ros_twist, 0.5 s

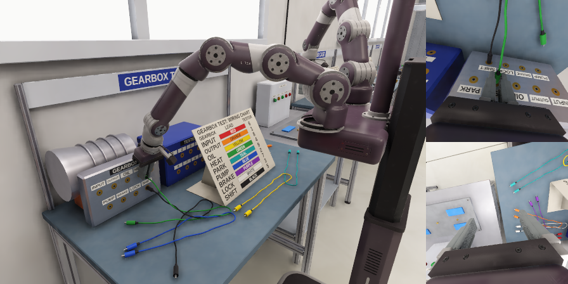R 332 -421 1178, 0 0 -100, 0 100 0, 94. L 555 465 987, 41 0 -91, 1 100 0, 12. Base. Camera -156 966 1431, 58 -73 -36, -78 -62 0

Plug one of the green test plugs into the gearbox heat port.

right_twist: {linear: {x: 0.000, y: 0.000, z: 0.000}, angular: {x: 0.00, y: 0.00, z: 0.00}}
right_gripper: {position: 0.094}
left_twist: {linear: {x: 0.011, y: 0.000, z: 0.002}, angular: {x: 0.00, y: 0.01, z: -0.02}}
left_gripper: {position: 0.000}
cmd_vel: {linear: {x: 0.000, y: 0.000}, angular: {z: 0.000}}
